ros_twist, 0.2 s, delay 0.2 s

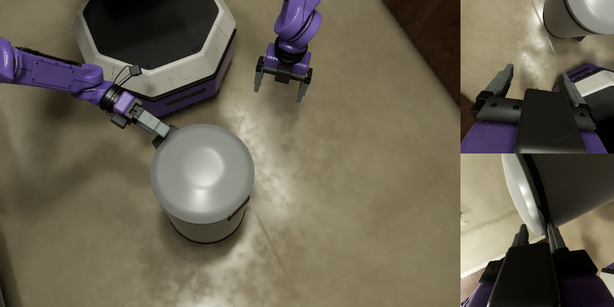R 451 -124 375, 75 56 -35, -34 -13 -93, 41. L 485 171 422, 14 -11 -98, -64 -77 0, 94. Camera 862 -158 1278, -30 17 -94, 42 91 3

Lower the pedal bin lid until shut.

right_twist: {linear: {x: 0.000, y: -0.001, z: -0.019}, angular: {x: 0.04, y: -0.08, z: 0.00}}
right_gripper: {position: 0.041}
left_twist: {linear: {x: 0.000, y: 0.000, z: 0.000}, angular: {x: 0.00, y: 0.00, z: 0.00}}
left_gripper: {position: 0.094}
